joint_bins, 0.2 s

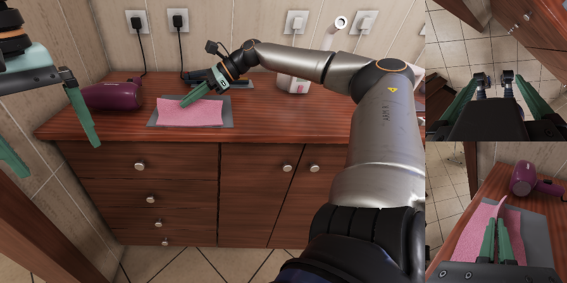R joints -43 110 42 80 152 -58 109, 536 -360 896, 49 66 -57, 83 -55 8, 5. L joints 132 -3 -102 62 -46 98 -116, 408 -47 972, 0 0 -100, 0 -100 0, 80. Torso joints 125. Camera 102 -60 1158, 57 -54 -62, -69 -72 0

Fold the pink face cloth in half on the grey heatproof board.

133 135 131 118 128 122 128 0 128 128 128 128 128 128 128 255 128
